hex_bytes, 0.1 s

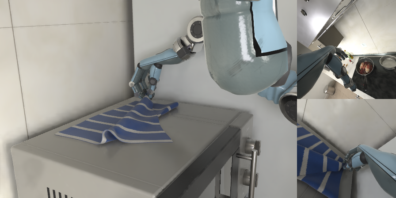R -8 223 836, 0 100 0, -85 0 53, 0, tips 15 85 124, 25 95 127, 6 96 127, -11 90 122, -27 93 106. L -43 4 56, 0 100 0, 98 0 22, 108, tips 16 -23 126, 25 -155 127, 7 -155 127, -11 -156 122, -28 -156 103. Camera 1523, -1 27 96, 100 2 0

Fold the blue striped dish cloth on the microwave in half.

7FD810803800800800FFF8077F180B80081180380180F80180080D800800800800800800800800800800000800800800800800800800800800800800800800800800
